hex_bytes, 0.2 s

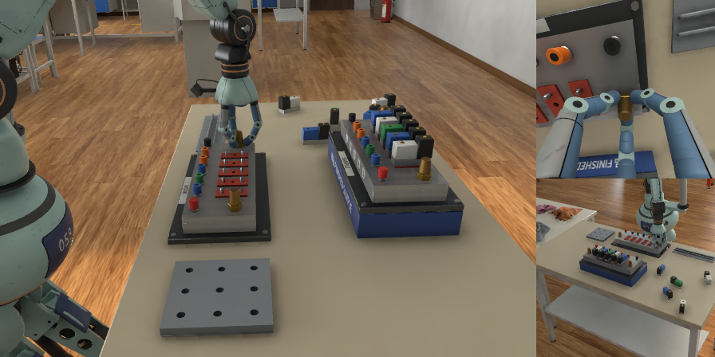R -75 411 1040, 0 100 0, 61 0 79, 16, tips 0 -16 147, 14 7 147, -13 10 147. Base. Camera 1294, -1 44 90, 100 2 0

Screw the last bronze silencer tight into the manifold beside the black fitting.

7F8800801807801C08FD78008008008008008007ED7F17F9800800800
